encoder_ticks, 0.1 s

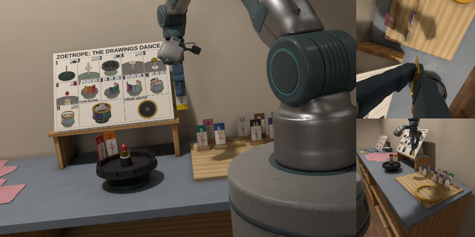R joints -23 42 77 0 61 -69, 630 256 982, 0 -1 -100, -100 -5 0, 2. Torso joints 179. Base. Camera -696 223 1213, 97 4 -23, 1 -99 -11
1783,2528,2922,2043,2742,1258,2,179,0,0,2048

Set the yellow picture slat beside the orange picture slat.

1713,2542,2877,2043,2775,1316,0,179,0,0,2048
